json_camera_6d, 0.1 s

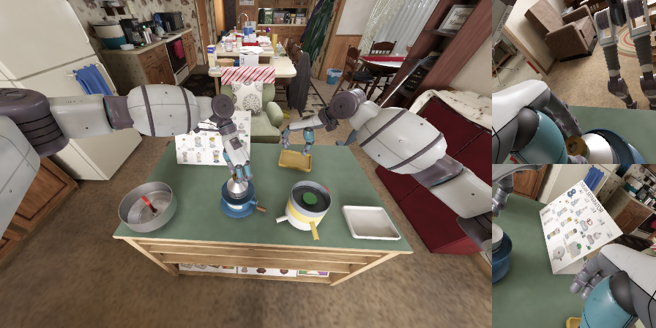R 211 -70 704, 0 71 70, -77 -45 45, 62, tips 21 17 153, 29 99 154, 6 99 154. L -36 45 642, 0 71 71, -62 -56 55, 25, tips 22 -32 153, 31 -79 155, 6 -77 153. Base. Head 0 45. Camera 1459, 0 -71 -71
{"right": {"position": [0.211, -0.070, 0.704], "rotation": [-0.643, 0.537, -0.546, -0.766, -0.455, 0.454], "gripper": 0.062, "thumb": [0.021, 0.017, 0.153], "index": [0.029, 0.099, 0.154], "middle": [0.006, 0.099, 0.154]}, "left": {"position": [-0.036, 0.045, 0.642], "rotation": [-0.785, 0.435, -0.441, -0.620, -0.556, 0.554], "gripper": 0.025, "thumb": [0.022, -0.032, 0.153], "index": [0.031, -0.079, 0.155], "middle": [0.006, -0.077, 0.153]}, "base": [0.000, 0.000, 0.000], "head": [0.002, 0.784]}

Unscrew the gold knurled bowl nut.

{"right": {"position": [0.211, -0.070, 0.704], "rotation": [-0.643, 0.538, -0.546, -0.766, -0.454, 0.454], "gripper": 0.062, "thumb": [0.021, 0.017, 0.153], "index": [0.029, 0.099, 0.154], "middle": [0.006, 0.099, 0.154]}, "left": {"position": [-0.037, 0.045, 0.642], "rotation": [-0.769, 0.450, -0.454, -0.639, -0.544, 0.544], "gripper": 0.011, "thumb": [0.029, -0.068, 0.140], "index": [0.029, -0.055, 0.146], "middle": [0.007, -0.067, 0.150]}, "base": [0.000, 0.000, 0.000], "head": [0.002, 0.784]}
